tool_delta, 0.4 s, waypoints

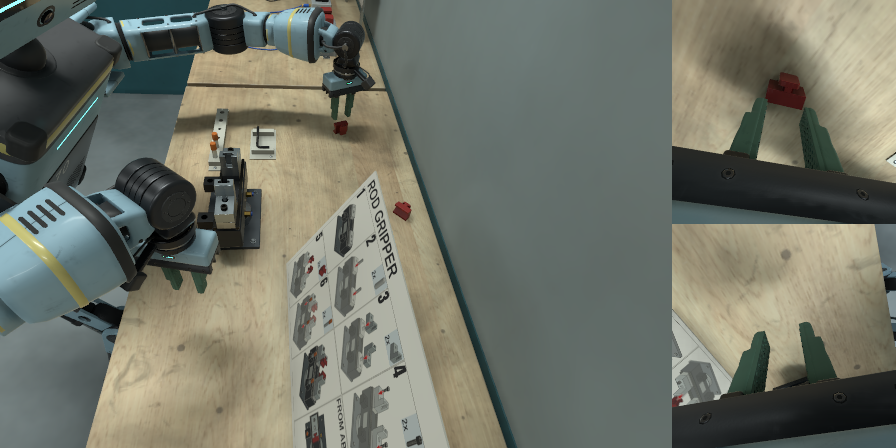R -193 568 345, 0 100 0, -99 0 12, 30. L 70 636 969, 0 100 0, -87 0 -49, 33. Base. Camera 694, 7 75 65, 100 -9 0

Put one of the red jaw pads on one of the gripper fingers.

R500500500 L500500500500500500525
